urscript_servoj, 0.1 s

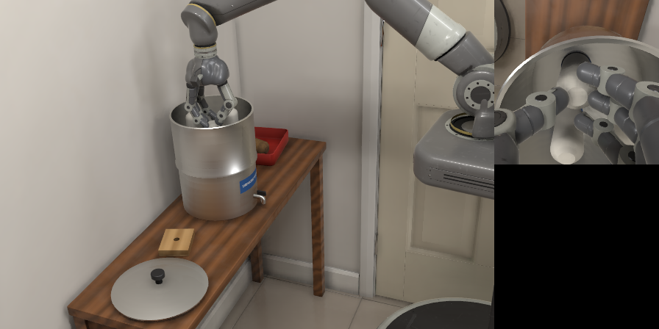R joints -10 43 5 69 -26 80 -21, 714 152 958, 0 1 -100, 97 22 0, 19, tips 0 -20 175, 30 9 177, 0 22 177, -30 9 177. Torso joints 705. Base. Camera -245 1401 1640, 50 -73 -47, -84 -53 -7
servoj([-0.1764, 0.7548, 0.0856, 1.2052, -0.4560, 1.3985, -0.3638])
rq_move(224)
set_thumb([0.000, -0.020, 0.175])
set_index([0.030, 0.009, 0.177])
set_middle([0.000, 0.022, 0.177])
set_ring([-0.030, 0.009, 0.177])
set_torso([0.705])
set_base([0.000, 0.000, 0.0000])

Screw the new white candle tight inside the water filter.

servoj([-0.2335, 0.7746, -0.0108, 1.2094, -0.3789, 1.3691, 0.0575])
rq_move(249)
set_thumb([0.000, -0.017, 0.174])
set_middle([0.000, 0.019, 0.177])
set_base([0.000, 0.000, -0.0001])
